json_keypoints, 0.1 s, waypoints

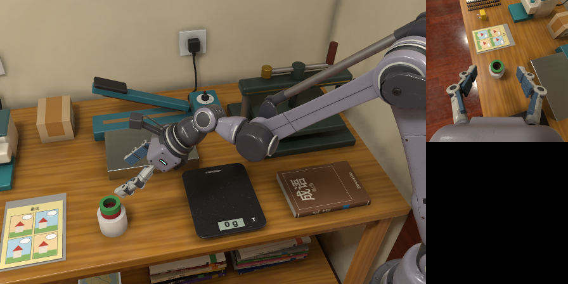R 595 71 180, 64 35 -69, 48 -88 0, 82. Camera 113 537 861, 38 -64 -67, -85 -52 2
{"arm": {"points": [518.6, 29.6, 262.2, 570.7, 116.0, 179.7, 619.2, 26.4, 179.4]}}

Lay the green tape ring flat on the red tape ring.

{"done": true}
